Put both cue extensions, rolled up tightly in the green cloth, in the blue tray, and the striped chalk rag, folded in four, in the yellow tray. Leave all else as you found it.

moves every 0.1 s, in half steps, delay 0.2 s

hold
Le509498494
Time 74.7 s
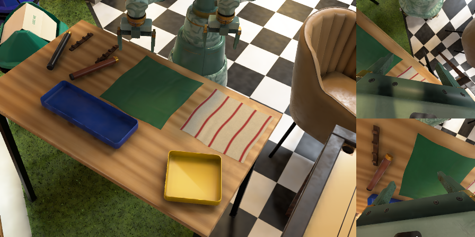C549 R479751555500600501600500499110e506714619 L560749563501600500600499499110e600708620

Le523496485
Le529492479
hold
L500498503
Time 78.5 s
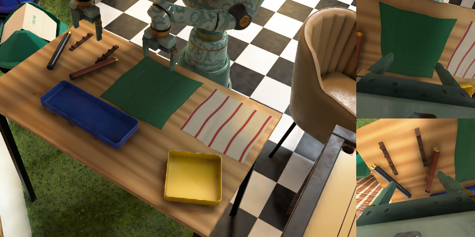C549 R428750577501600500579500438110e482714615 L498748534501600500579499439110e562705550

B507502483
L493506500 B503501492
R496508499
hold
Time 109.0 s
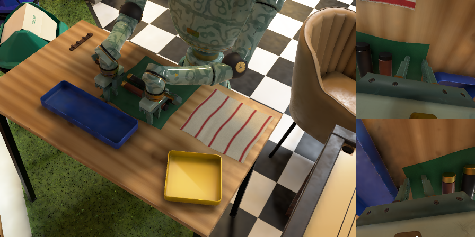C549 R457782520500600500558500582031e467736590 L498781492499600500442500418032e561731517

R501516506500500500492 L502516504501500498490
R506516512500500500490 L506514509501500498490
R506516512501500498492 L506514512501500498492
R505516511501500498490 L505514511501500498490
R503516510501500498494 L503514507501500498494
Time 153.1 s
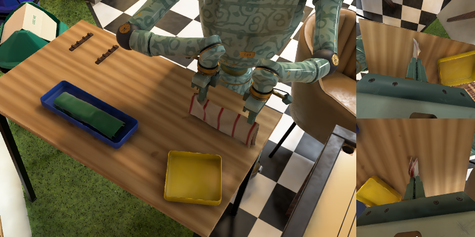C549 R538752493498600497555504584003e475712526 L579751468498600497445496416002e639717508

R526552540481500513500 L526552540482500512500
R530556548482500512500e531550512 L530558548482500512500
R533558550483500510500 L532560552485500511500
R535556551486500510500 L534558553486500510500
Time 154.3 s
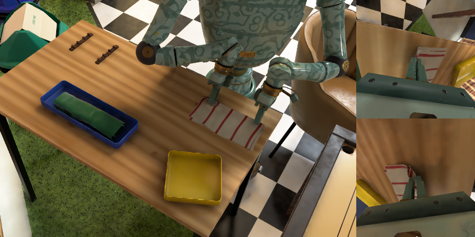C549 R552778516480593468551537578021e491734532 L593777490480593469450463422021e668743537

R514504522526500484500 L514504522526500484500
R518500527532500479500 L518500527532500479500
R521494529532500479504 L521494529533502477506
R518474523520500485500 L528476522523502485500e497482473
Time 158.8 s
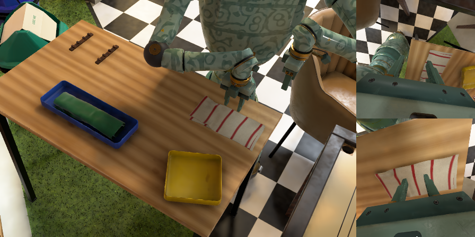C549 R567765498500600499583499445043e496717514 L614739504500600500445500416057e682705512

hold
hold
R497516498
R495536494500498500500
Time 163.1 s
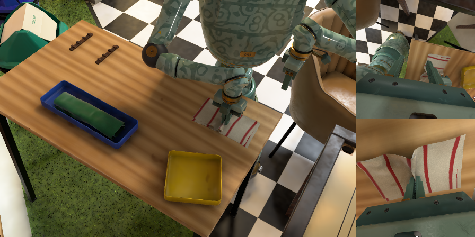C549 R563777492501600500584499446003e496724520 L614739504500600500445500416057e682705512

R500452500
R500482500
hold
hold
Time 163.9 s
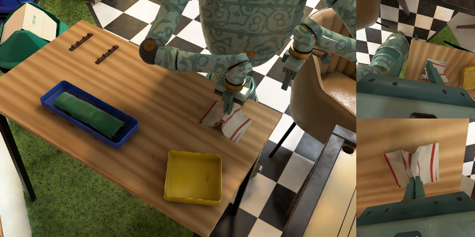C549 R563763492501600500584499446003e494716514 L614739504500600500445500416057e682705512

R488408479495458514500e507428463
R476424454493442517500e508442471
R465444429491432520500e507466483
R457468411489428522500e505488493
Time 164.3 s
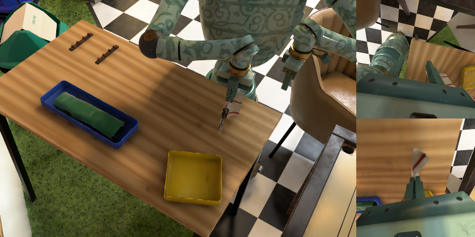C549 R560744487494600495595505470003e495703507 L614739504500600500445500416057e682705512

R455484404488428521500e502502501
R454494402488428521500e501514506
R456500400487428522500e501526508
R457504401485428521500e506540512
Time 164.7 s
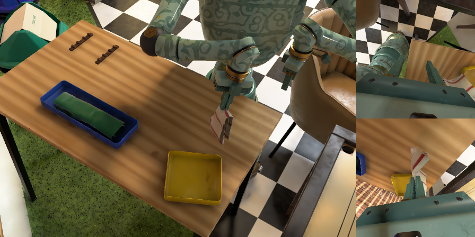C549 R551740467485597483596519521003e496702507 L614739504500600500445500416057e682705512

R458504404486428520500e508546516
R460502408488430521500
R461502409486432520500
R462504412486434520500e501518508
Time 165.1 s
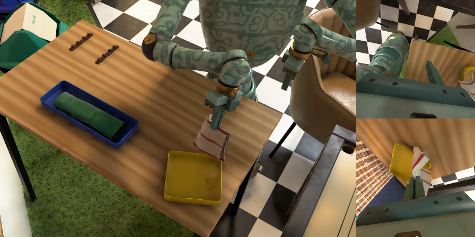C549 R543741447484593468569534564003e498710509 L614739504500600500445500416057e682705512

R464504413487436518500
R467504418487440518500
R469502422487444515500
R469502429490458510500
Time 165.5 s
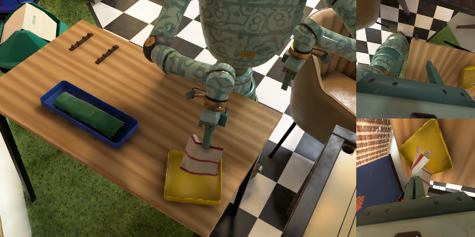C549 R535742429491589456529545585003e498710510 L614739504500600500445500416057e682705512

R472500436493474507500
R483500461
hold
hold
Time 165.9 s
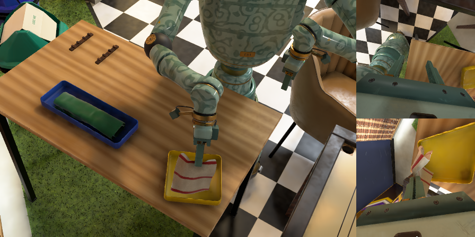C549 R530743417496587451508549587003e500707507 L614739504500600500445500416057e682705512

hold
hold
hold
R500498500
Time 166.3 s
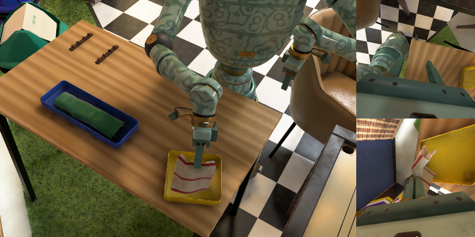C549 R530743416496587450508550586003e499707507 L614739504500600500445500416057e682705512

hold
hold
hold
hold
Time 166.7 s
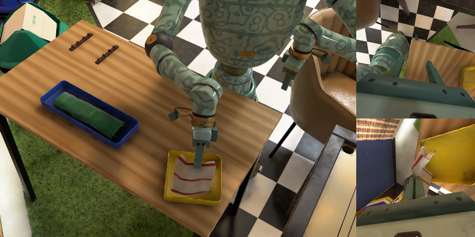C549 R530743416496587450508550586003e499707507 L614739504500600500445500416057e682705512

hold
hold
hold
hold
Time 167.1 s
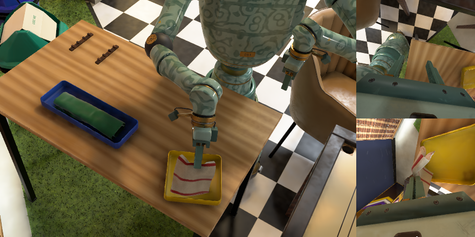C549 R530743416496587450508550586003e499707507 L614739504500600500445500416057e682705512

hold
hold
hold
hold
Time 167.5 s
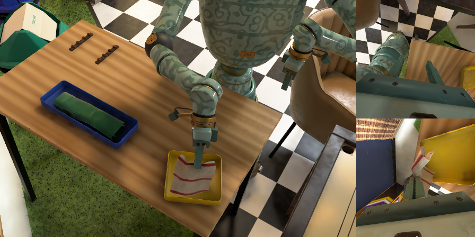C549 R530743416496587450508550586003e499707507 L614739504500600500445500416057e682705512

hold
hold
hold
hold
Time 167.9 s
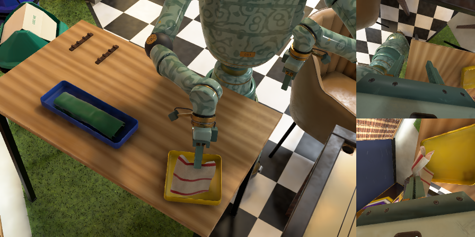C549 R530743416496587450508550586003e499707507 L614739504500600500445500416057e682705512

hold
hold
hold
hold
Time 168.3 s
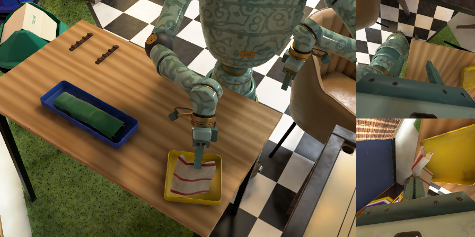C549 R530743416496587450508550586003e499707507 L614739504500600500445500416057e682705512

hold
R497514510497500500500
R496530519497502500500
R496544527494502501500
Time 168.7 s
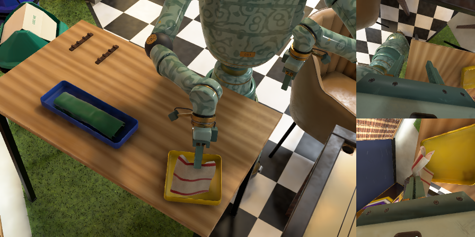C549 R530744417496586450508551586003e499708508 L614739504500600500445500416057e682705512

R501550530492502501500
R503558537490500500500
R506564541490500500500
R505564545490500500500
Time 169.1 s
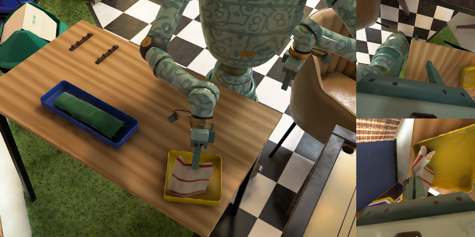C549 R529754423494583445509555583003e494716514 L614739504500600500445500416057e682705512

R505562548492500501500
R505558548492500501500
R505554545492500501500
R504546540493500500500
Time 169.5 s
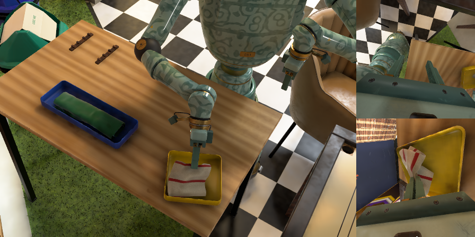C549 R531768433494579440508561579003e489724523 L614739504500600500445500416057e682705512

R504536532494500501500
R502522518
R501510508
R500502503
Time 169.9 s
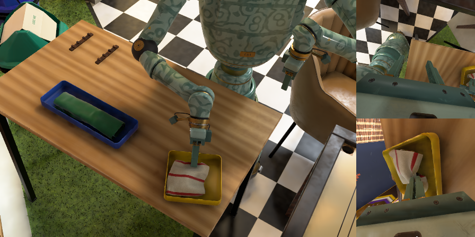C549 R531776439493577436508564576003e487728529 L614739504500600500445500416057e682705512

hold
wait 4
R501500508503500500500
R501500516507500497500
R501498520508500499500
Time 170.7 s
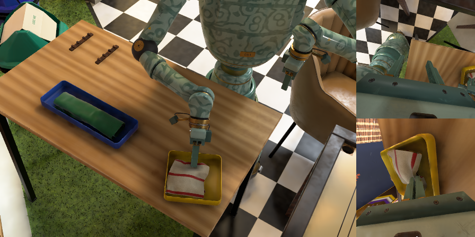C549 R531776440493577437508563577003e487728529 L614739504500600500445500416057e682705512

R502496518510498500513
hold
hold
hold
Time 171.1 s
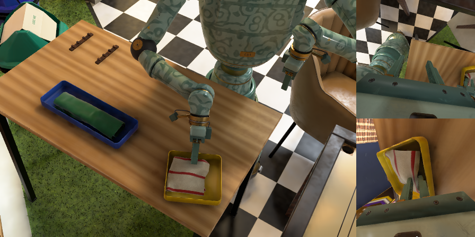C549 R532776443494581442508559581016e486728529 L614739504500600500445500416057e682705512

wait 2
R501490506503500500503
R501480513503500500510
R502468518506500499500
R501458523510500500514
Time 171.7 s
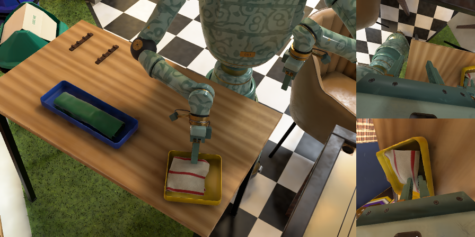C549 R532775444494582443508558581027e486727529 L614739504500600500445500416057e682705512

R502444526516502499500
R505438531521500498508
R517436539527500497500
R530436548531500498510e508464461
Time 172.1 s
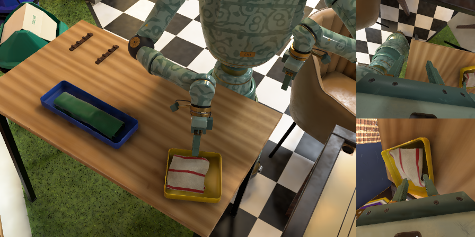C549 R532765449495586450509551586049e484724527 L614739504500600500445500416057e682705512

R543442560534500497500e514460456
R551448566534500497507
R556460566533500499500
R554472562531500498505
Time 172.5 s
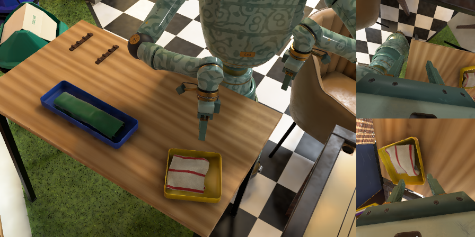C549 R539752460497595469510531595066e486716519 L614739504500600500445500416057e682705512

R548482553527500497500
R537490541521500498500
R522496525
hold
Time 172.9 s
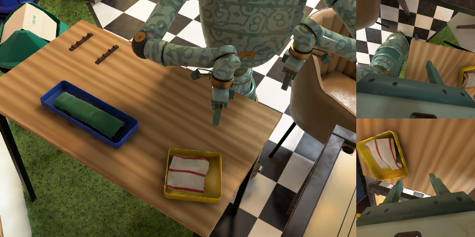C549 R550747472499599488510512599070e490709513 L614739504500600500445500416057e682705512

hold
hold
R481504472500500500491
R460510442500500500480
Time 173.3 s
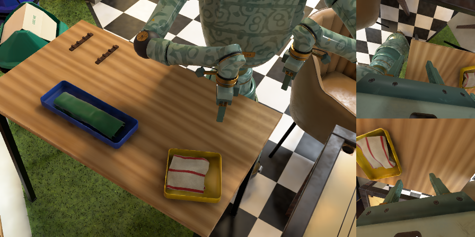C549 R551747474499600491510509599070e490709512 L614739504500600500445500416057e682705512

R448514429e504518508
R445518425497500500494
R446526428
R448534429
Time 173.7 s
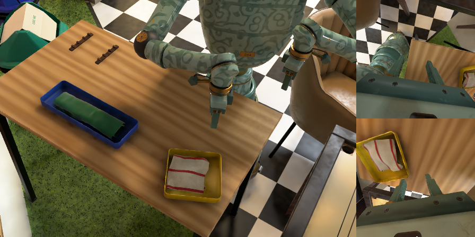C549 R543749462499600492510508599044e491712513 L614739504500600500445500416057e682705512

R451544434
R458550441
R468556455
R479558468494500501500
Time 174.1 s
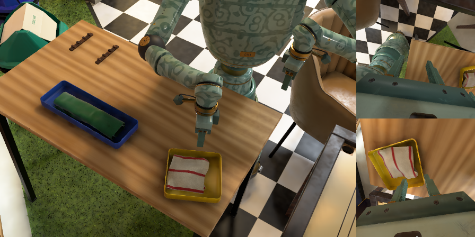C549 R532759446499600492510508599044e496714513 L614739504500600500445500416057e682705512

R487554481
R493548490
R498546496
R500544500
